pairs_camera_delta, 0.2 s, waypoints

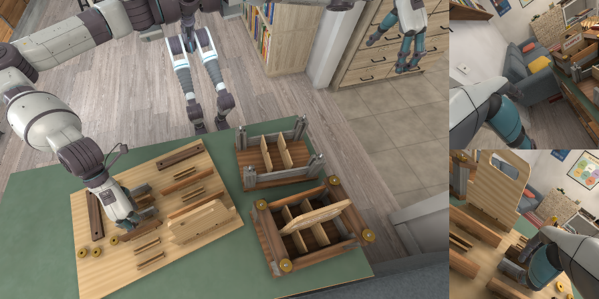R -295 208 713, 8 49 87, 43 77 -47, 18, tips 22 39 153, 33 77 155, 9 78 155. L 512 -304 684, 8 50 86, -34 -80 49, 119, tips 21 14 152, 30 -130 154, 6 -130 154. Camera 1523, -7 -50 -86

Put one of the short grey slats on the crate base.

R: position x=+1 y=+11 z=+19 rotation rx=-0.1 ry=+0.0 rz=+0.0 grip=-7 thumb thumb_x=+0 thumb_y=+4 thumb_z=+1 index index_x=+0 index_y=-6 index_z=+0 middle middle_x=+0 middle_y=-5 middle_z=+0 | L: position x=+0 y=+0 z=+0
